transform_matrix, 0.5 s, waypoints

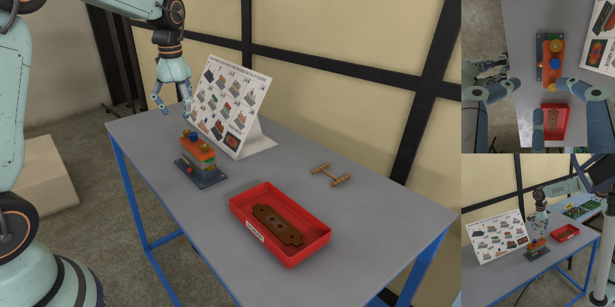R 408 263 237, 1 1 -100, 93 -38 0, 60, tips 0 -38 146, 33 19 146, -33 19 146. Base. Camera 201 -495 568, 36 76 -53, 89 -45 -4
matrix: 0.379 0.925 0.007 0.408 0.925 -0.380 0.014 0.263 0.016 0.001 -1.000 0.237; gripper: 0.060; thumb: 0.000 -0.038 0.146; index: 0.033 0.019 0.146; middle: -0.033 0.019 0.146
base: 0.000 0.000 0.000

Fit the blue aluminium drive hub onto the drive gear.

done
